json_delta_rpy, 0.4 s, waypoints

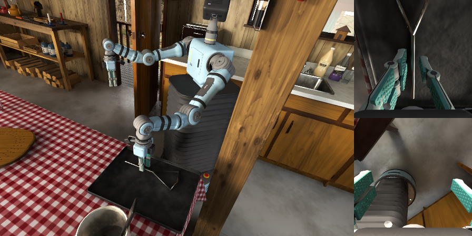R 553 -212 166, 0 0 -100, 0 -100 0, 120. L 482 397 30, 0 0 -100, 65 76 0, 22. Camera 600 954 698, -34 -75 -57, -93 35 10

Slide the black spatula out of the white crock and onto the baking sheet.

{"right": {"position": {"x": -0.1, "y": -0.1, "z": 0.1}}, "left": {"position": {"x": -10.0, "y": 38.7, "z": 31.5}, "rotation": {"roll": 7.5, "pitch": 2.4, "yaw": -4.3}, "grip": 0.22}}
